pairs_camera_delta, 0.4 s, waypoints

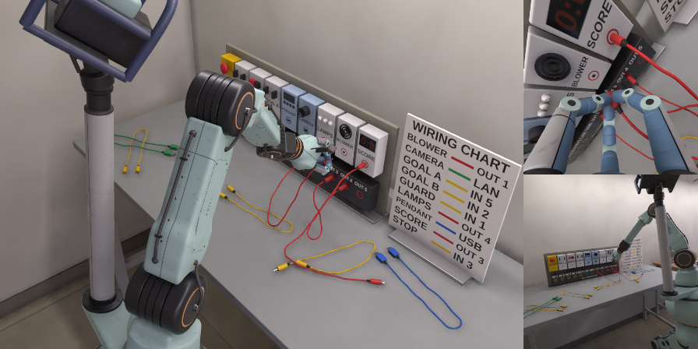R 176 -40 1501, 62 17 77, -46 87 17, 6, tips 0 -8 143, 12 4 144, -12 4 145. Base. Camera 1044, -1 -81 -59

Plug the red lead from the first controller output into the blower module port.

position x=+29 y=-14 z=+18 rotation rx=-0.5 ry=-1.3 rz=-1.5 grip=-6 thumb thumb_x=+0 thumb_y=+1 thumb_z=-1 index index_x=-8 index_y=-1 index_z=-4 middle middle_x=+8 middle_y=-1 middle_z=-4
